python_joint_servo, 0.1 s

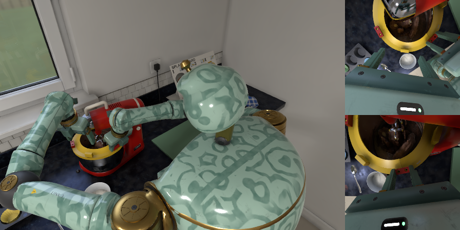R joints 78 -2 -80 80 87 -108 -79, 499 92 199, 39 8 -92, 20 -98 0, 35. L joints 88 40 -73 86 122 -112 31, 541 209 278, 13 -16 -98, -77 -64 0, 90. Torso joints 460. Base. Camera -191 335 899, 62 -50 -61, -63 -78 0
right.servo_j([1.367, -0.036, -1.394, 1.395, 1.512, -1.879, -1.371])
right.gripper.move(0.035)
left.servo_j([1.527, 0.693, -1.272, 1.498, 2.137, -1.949, 0.540])
left.gripper.move(0.090)
torso.move(0.460)
base.move(0.000, 0.000, 0.000)

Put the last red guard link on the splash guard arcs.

right.servo_j([1.362, -0.035, -1.397, 1.397, 1.505, -1.875, -1.371])
right.gripper.move(0.000)
